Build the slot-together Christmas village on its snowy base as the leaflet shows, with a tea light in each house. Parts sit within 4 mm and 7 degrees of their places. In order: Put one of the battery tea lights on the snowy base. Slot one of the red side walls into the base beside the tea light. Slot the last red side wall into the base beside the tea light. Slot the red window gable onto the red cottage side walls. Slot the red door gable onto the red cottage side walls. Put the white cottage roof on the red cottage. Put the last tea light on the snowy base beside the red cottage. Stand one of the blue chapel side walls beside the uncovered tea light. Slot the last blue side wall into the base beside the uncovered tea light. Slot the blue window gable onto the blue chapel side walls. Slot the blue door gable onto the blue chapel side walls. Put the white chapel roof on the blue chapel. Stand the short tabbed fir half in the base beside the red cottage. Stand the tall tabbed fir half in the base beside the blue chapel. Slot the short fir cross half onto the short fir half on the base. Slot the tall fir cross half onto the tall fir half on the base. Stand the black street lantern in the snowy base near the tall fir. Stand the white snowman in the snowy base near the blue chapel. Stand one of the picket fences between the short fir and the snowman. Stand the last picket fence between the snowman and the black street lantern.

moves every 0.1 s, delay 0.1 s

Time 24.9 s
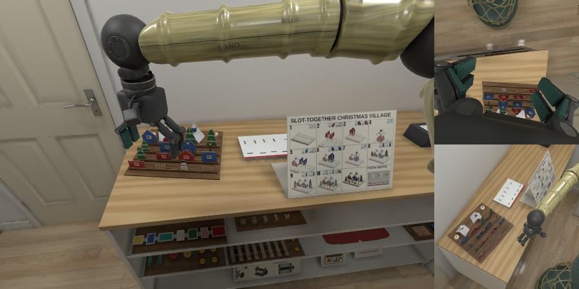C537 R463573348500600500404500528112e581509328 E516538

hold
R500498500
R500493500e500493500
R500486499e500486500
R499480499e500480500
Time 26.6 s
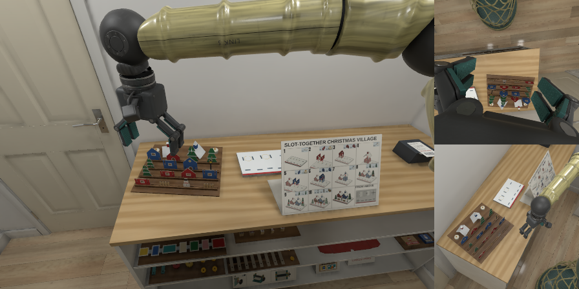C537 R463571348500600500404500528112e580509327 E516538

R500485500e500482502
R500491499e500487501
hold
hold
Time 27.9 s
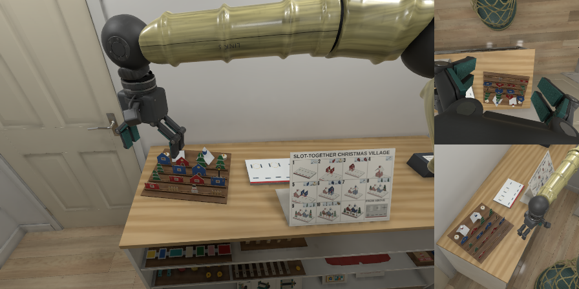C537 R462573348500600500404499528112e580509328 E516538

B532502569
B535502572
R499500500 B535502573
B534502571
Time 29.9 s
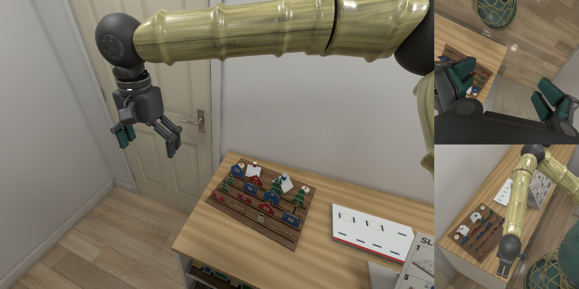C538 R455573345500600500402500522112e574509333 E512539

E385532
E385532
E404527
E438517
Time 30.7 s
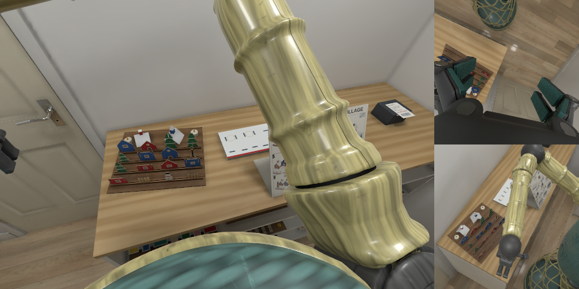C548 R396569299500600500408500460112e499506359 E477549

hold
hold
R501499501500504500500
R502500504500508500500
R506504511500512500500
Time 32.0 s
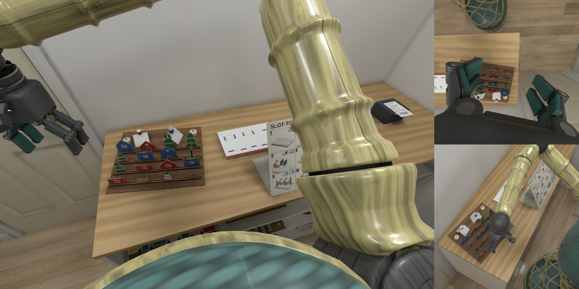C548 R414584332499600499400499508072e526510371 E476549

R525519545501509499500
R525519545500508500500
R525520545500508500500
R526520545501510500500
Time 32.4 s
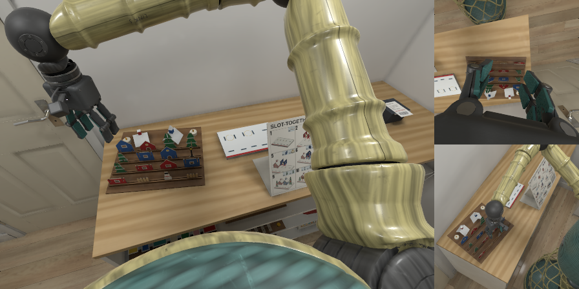C548 R426594354499600499403500523064e541516376 E476549

R525519545501513500500
R525519545501514499500
R524520545501515499500
R524521545500514500500
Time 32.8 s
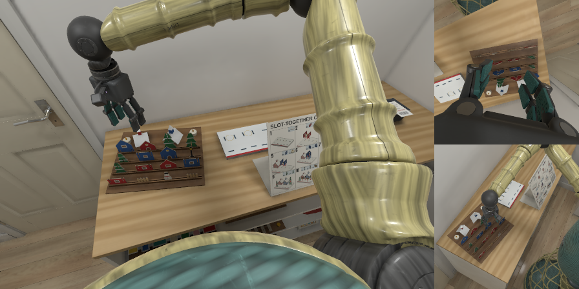C548 R437602374500600500410500544064e553522379 E476549

R525521545500512500500
R526520545501511500500
R525521543501511500500
R524522543501512500500
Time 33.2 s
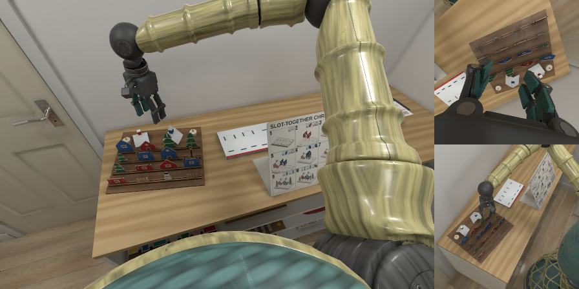C548 R448612393500600499419500558064e563528380 E476549

R523523544501512500500
R523525543500512500500
R524527542500513500500
R523528541501515499500
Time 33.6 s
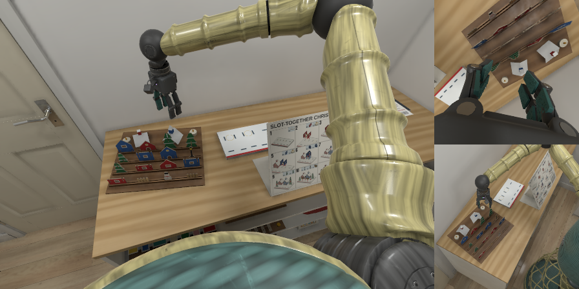C548 R457621410499600499430500571064e570535382 E476549

R522530540501516499500
R520533536501517500500
R518535533501518500500
R515536527501519500500
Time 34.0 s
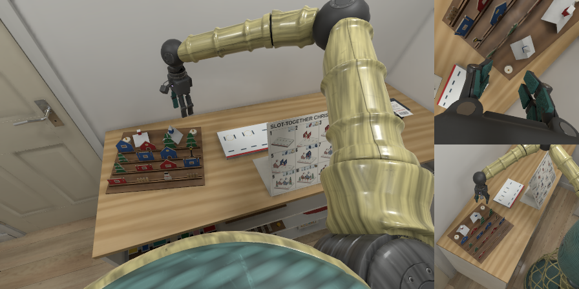C548 R466636426500600499450501587064e572542383 E476549

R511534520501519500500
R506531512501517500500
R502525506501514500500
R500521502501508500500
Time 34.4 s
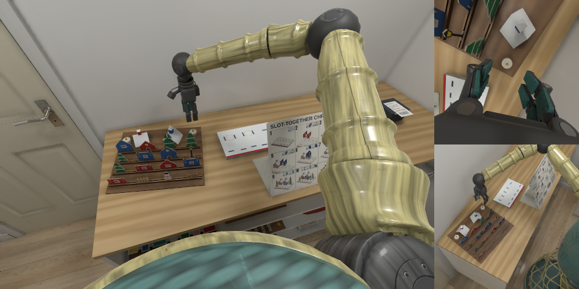C548 R470649433500600499474501596064e570548385 E476549

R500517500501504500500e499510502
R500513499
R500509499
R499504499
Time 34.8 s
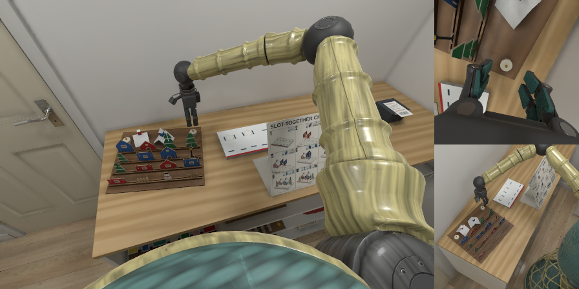C548 R470655433500600500477500597064e570552386 E476549

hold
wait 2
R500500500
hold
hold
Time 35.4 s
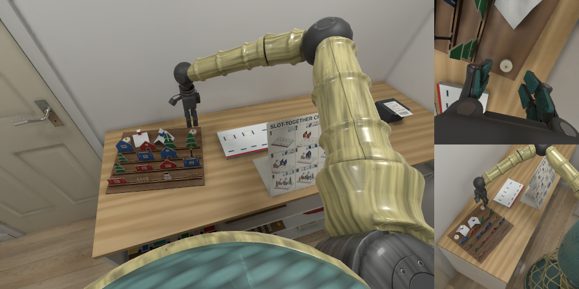C548 R470656433500600500477500597064e570552386 E476549

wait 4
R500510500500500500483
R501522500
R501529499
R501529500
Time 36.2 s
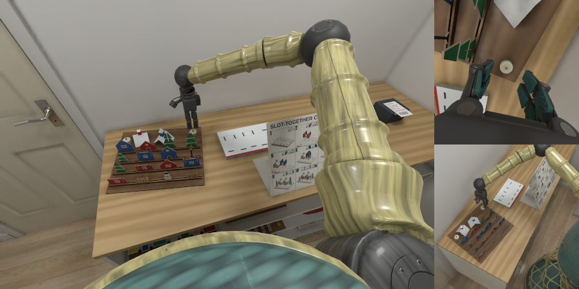C548 R470662433500600500477500597047e568556387 E476549

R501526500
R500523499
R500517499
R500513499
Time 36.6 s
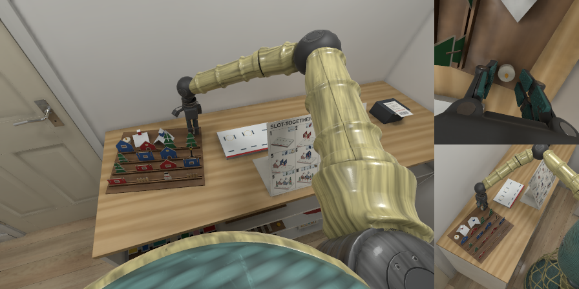C548 R471674433500600500477500597047e566561387 E476549

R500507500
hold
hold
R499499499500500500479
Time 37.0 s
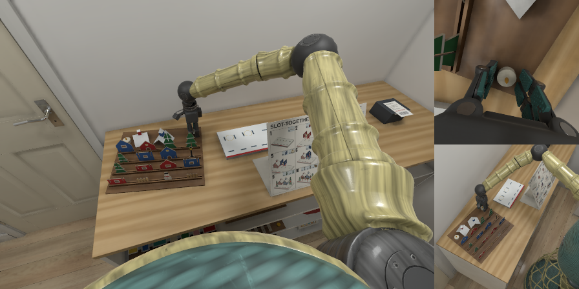C548 R471676433500600500477500597047e566562388 E476549

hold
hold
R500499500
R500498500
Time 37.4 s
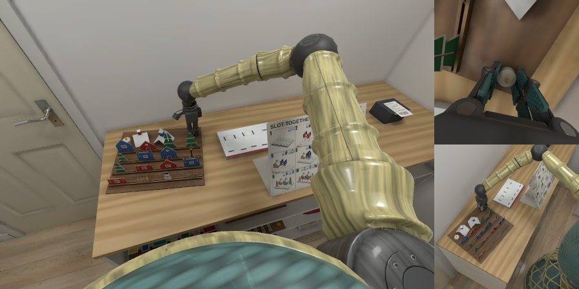C548 R470676433500600500477500597033e566562388 E476549

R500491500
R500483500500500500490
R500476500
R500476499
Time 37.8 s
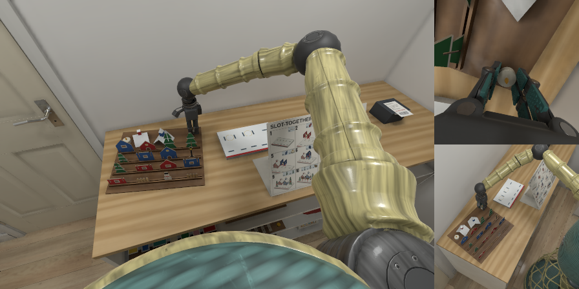C548 R471669433500600500477500597033e568558387 E476549

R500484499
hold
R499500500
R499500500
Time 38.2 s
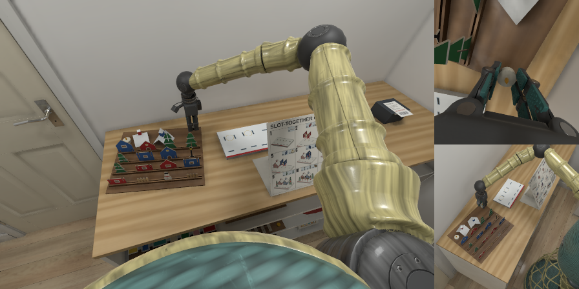C548 R471665433500600500477500597033e568556387 E476549

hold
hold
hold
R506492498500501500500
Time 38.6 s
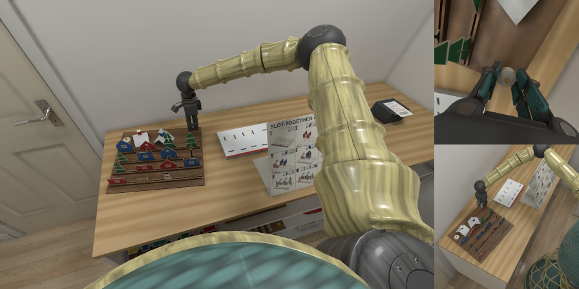C548 R471665432500600500477500597033e568556387 E476549

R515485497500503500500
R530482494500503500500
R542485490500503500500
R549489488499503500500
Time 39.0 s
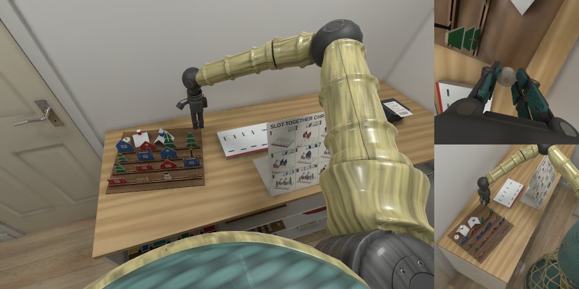C548 R482659430500600501481499598033e581552383 E476549

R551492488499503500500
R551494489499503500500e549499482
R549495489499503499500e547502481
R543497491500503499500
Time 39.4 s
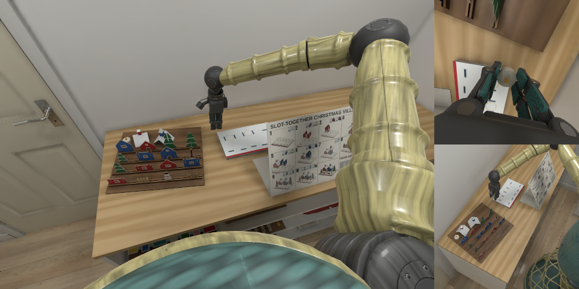C548 R504656425499600500486500599033e602550376 E476549

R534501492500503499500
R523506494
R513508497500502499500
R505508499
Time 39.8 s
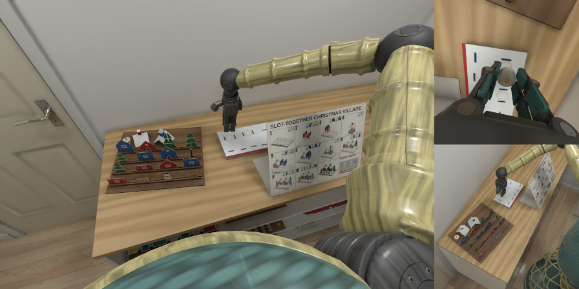C548 R515658423500600500489500599033e611552371 E476549

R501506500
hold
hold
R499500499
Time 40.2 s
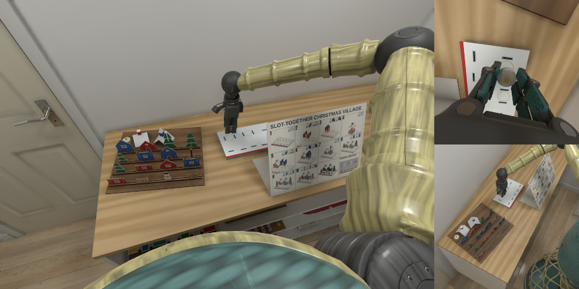C548 R515660423500600500490500599033e611552371 E476549

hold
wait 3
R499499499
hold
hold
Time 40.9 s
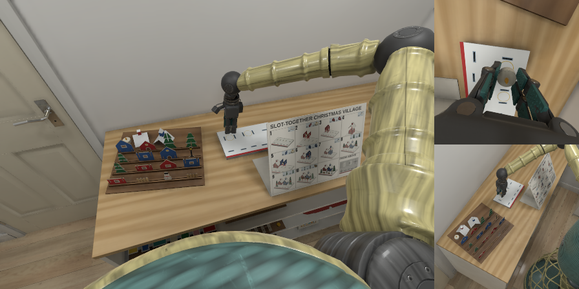C548 R515660423500600500490500599033e611552371 E476549

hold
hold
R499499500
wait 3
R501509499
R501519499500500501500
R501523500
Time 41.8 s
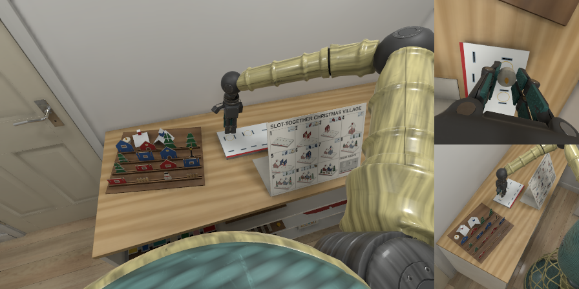C548 R515662423500600500490500599033e611554372 E476549

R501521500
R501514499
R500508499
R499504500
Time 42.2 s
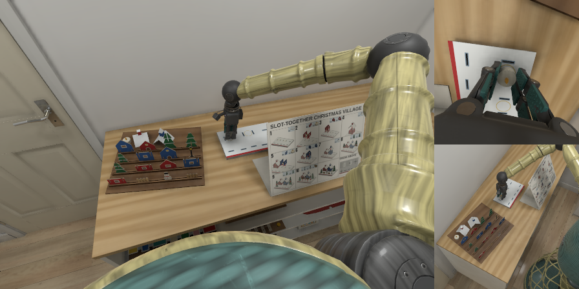C548 R516671423499600500490500599033e609556373 E476549

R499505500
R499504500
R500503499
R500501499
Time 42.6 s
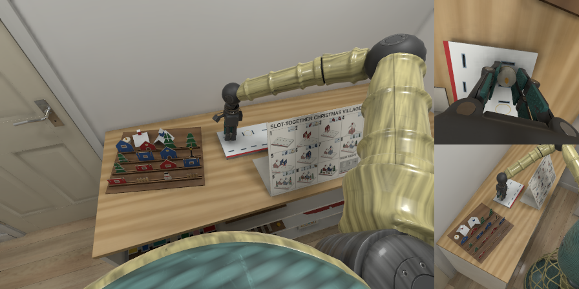C548 R516672423499600500490500599033e609557373 E476549

hold
hold
R499500500500500500514
hold
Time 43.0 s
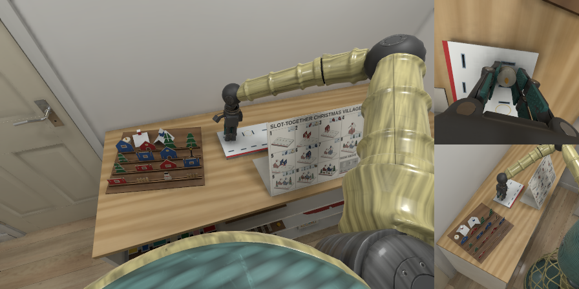C548 R516673423499600500490500599036e609557373 E476549

hold
hold
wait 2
R500488499
R499475499
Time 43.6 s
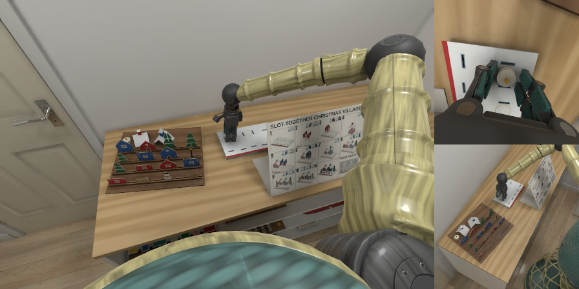C548 R516672423499600500490500599047e609556373 E476549

R493462496
R484457491
R473459486
R463466481e483485506
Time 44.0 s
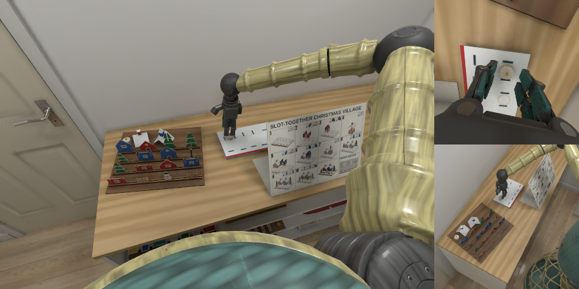C548 R509654419499600501490499599047e609549372 E476549

R456475477e475488510
R453483476500500500503
R451488475
R451492474499500500495
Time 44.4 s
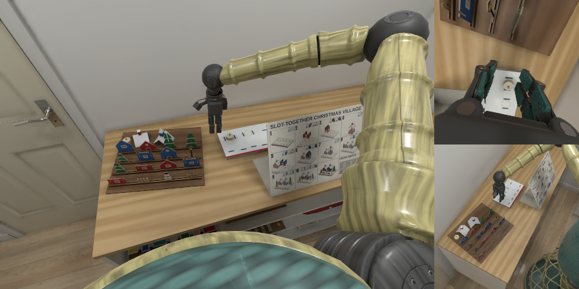C548 R493647411499600501490499599050e596544377 E476549

R451495474
R450497474
R450498474
R451499474e456498509
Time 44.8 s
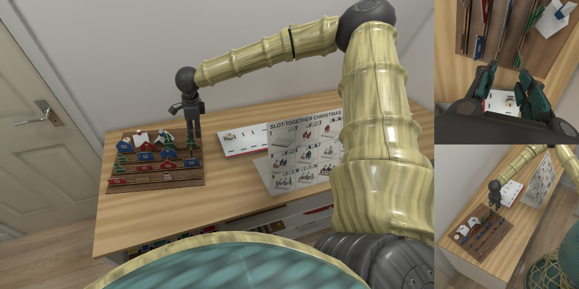C548 R471645400500600500490500599045e577540382 E476549

R451500474e456500508
R451502474e454501507
R451503474e452501505
R451505474e451502503
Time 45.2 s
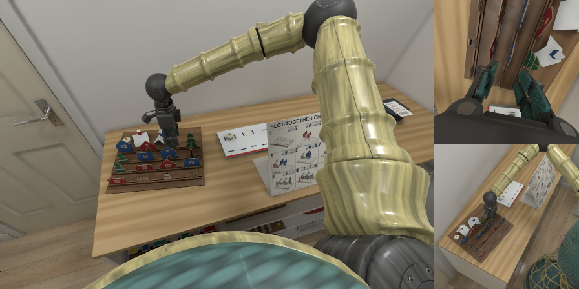C548 R450645389500600500490500599045e557540385 E476549

R452509474e451505502
R455514476e452509501
R463519480e458511500
R472523485e467514500
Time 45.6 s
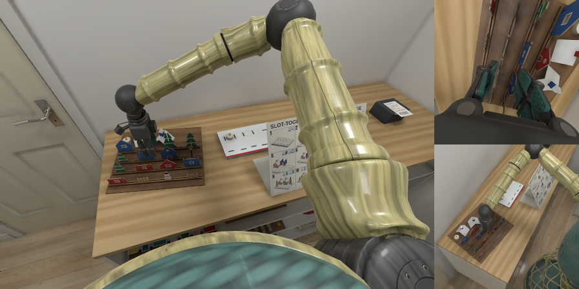C548 R430650378500600500490500599045e536543385 E476549

R483522491e480515501
R492518496
R498513499
R500509499
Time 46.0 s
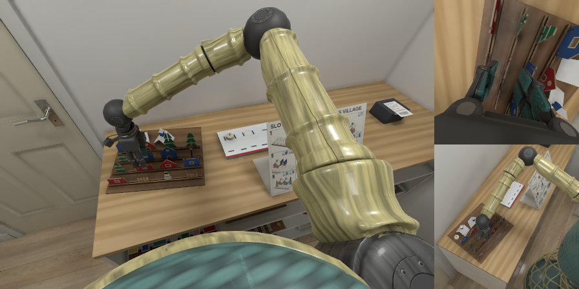C548 R423659375500600500490500599045e530548385 E476549

R500505500
hold
hold
hold
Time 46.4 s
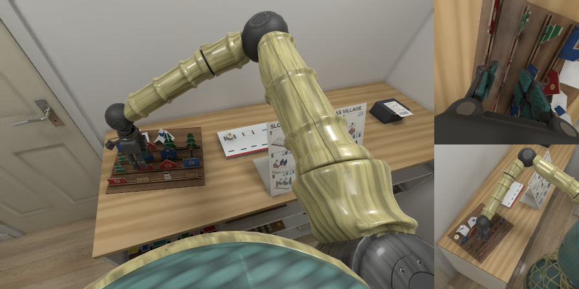C548 R423660375499600500490500599045e530549386 E476549

hold
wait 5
R501507499500500500472
R501515499
R501517500
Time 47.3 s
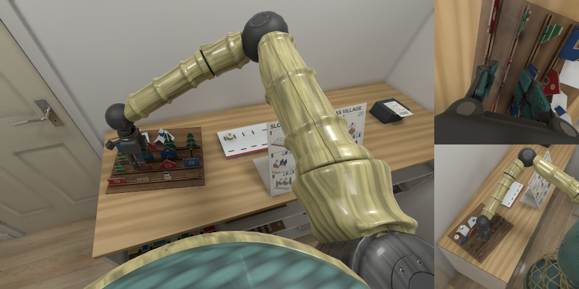C548 R424662375499600500490500599033e529550386 E476549

R500514500
R500511500
R500509499
hold
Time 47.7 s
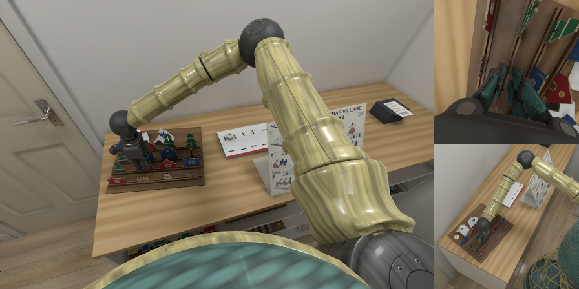C548 R424668375500600500490500599017e528553386 E476549

R500501500
hold
R500500500500500500483
hold
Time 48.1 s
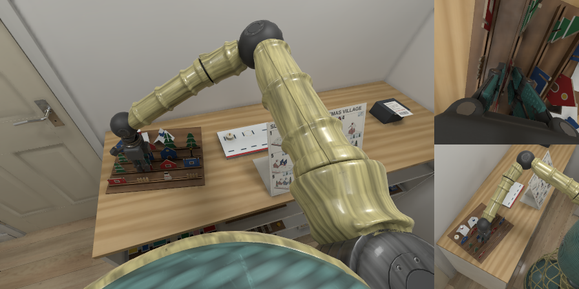C548 R424669375499600500490500599014e528554386 E476549

hold
hold
R500496500
R500489500
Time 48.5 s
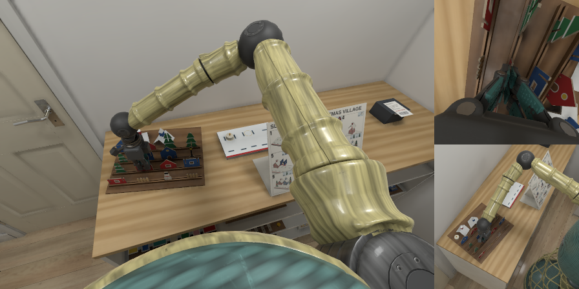C548 R424668375499600500490500599002e528553386 E476549

R500482500
R500478499
R500482499
hold
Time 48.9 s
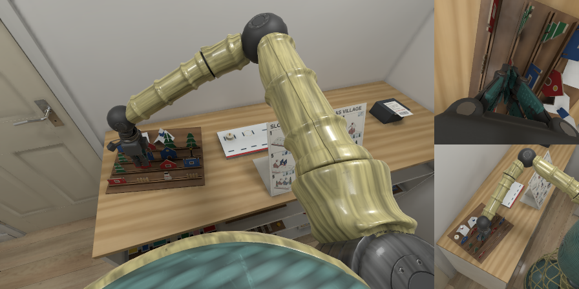C548 R424661375499600500490500599002e530549386 E476549

R499499500
hold
hold
R501491500501504499500
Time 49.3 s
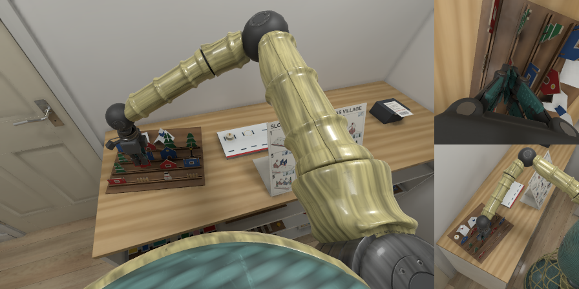C548 R424660375500600500490500600002e530548386 E476549

R503482501501508498500
R507474503501512498500
R512470506502515497500
R519470511503517497500
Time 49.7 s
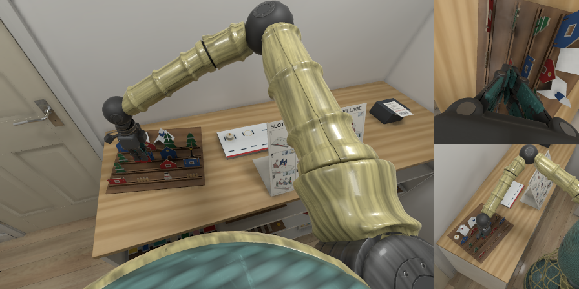C548 R427650376502600502507498600002e533540384 E476549

R527474515502518497500
R535479519502518497500
R541483523503518496500
R545488525503517497500e536488497
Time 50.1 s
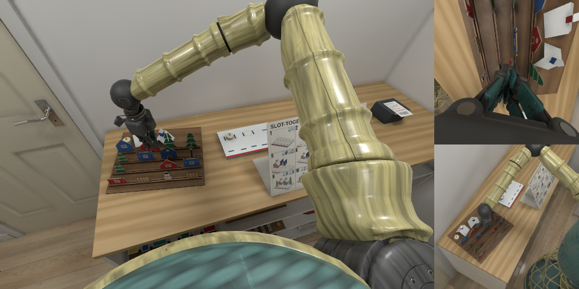C548 R441641384507600504533493594002e545532382 E476549

R546493525503515497500e539494498
R547496526503514497500
R547499526503513497500
R547501526503514498500
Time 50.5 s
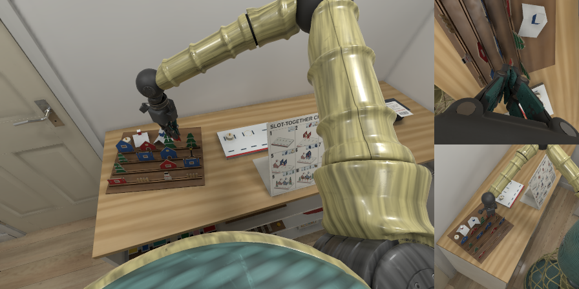C548 R464639397512599507554488583002e561529381 E476549

R547502526503514498500
R547503526504514498500
R547505526504514498500
R547508525504514498500
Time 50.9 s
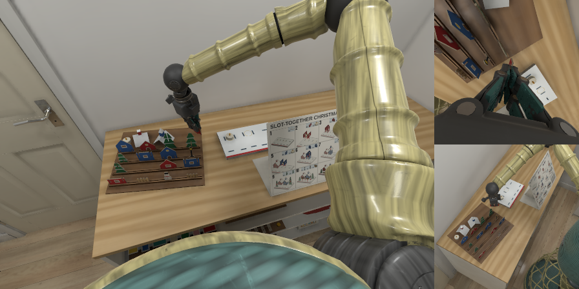C548 R482641407515598508569483571002e577529378 E476549

R545513524505515497500e528506495
R541518522505517497500
R536522520505518498500
R528525516506517498500
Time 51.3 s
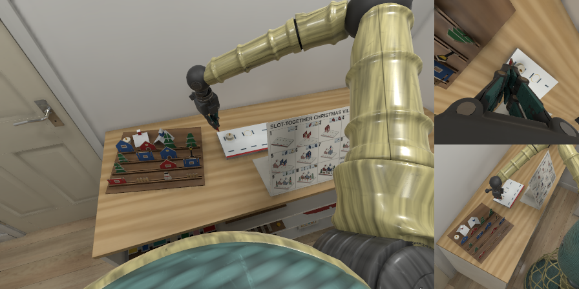C548 R500648416521597510583477550002e587533377 E476549

R520528511506516498500
R512527506506514499500
R506523504505511499500
R504518501504508499500
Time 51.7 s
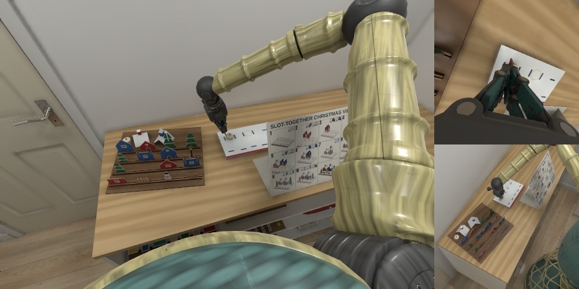C548 R507660420525596513591472530002e585537379 E476549

R501513500502505500500
R499510499501502500500
R499507499
hold
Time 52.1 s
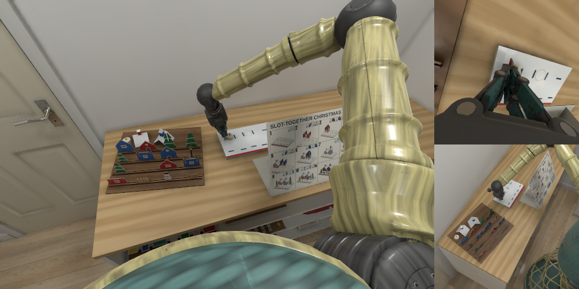C548 R507665420526596514592471525002e583539380 E476549

R500500500
hold
hold
hold
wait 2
